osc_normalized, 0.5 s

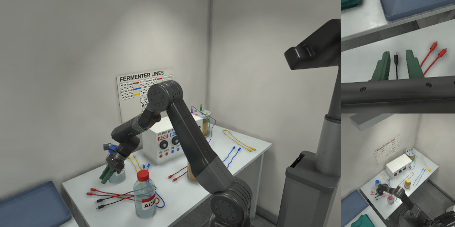R 619 223 912, 16 66 -73, 97 -22 2, 27. Base. Camera -228 532 1537, 70 -63 -33, -68 -74 -3

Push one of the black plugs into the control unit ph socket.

[-0.021, 0.086, -0.407, 0.052, 0.014, -0.026, 0.50, 0.000, 0.000, 0.000]
